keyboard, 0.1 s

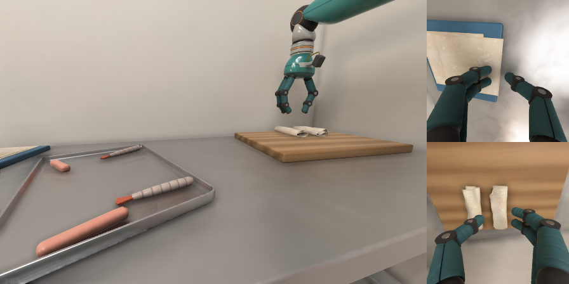R 250 5 520, 0 100 0, -98 0 -21, 47, tips 0 -33 145, 12 31 146, -12 31 147. L -435 76 227, -6 98 17, 31 18 -93, 22, tips 0 21 146, 12 -19 147, -12 -19 146. Base. Head -18 12. Camera 956, 0 21 98, 100 0 0

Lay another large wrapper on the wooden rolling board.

L> f1 x1
